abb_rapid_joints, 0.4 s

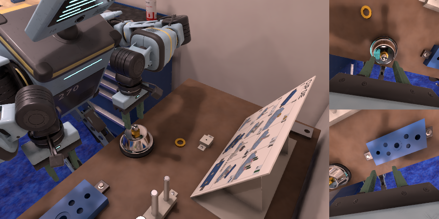R joints 129 61 -75 119 -76 107 70, 428 -290 133, 0 0 -100, -16 -99 0, 44. L joints 138 7 -88 94 -74 93 -93, 443 -40 122, 0 0 -100, 1 -100 0, 50. Torso joints 333. Base. Camera 836 -423 638, -44 61 -66, 81 58 0
T_ROB_R: MoveAbsJ [129.2,61.2,-75.0,119.3,-76.2,106.9,70.1], vmax, fine, tool0;
T_ROB_R: g_MoveTo 44.5;
T_ROB_L: MoveAbsJ [137.6,7.5,-87.8,93.8,-74.4,92.9,-92.6], vmax, fine, tool0;
T_ROB_L: g_MoveTo 50.4;
Set_torso [332.8];
Set_base [0.0,0.0,0.0];

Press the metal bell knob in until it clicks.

T_ROB_L: MoveAbsJ [139.8,13.4,-84.8,96.4,-71.7,96.7,-94.7], vmax, fine, tool0;
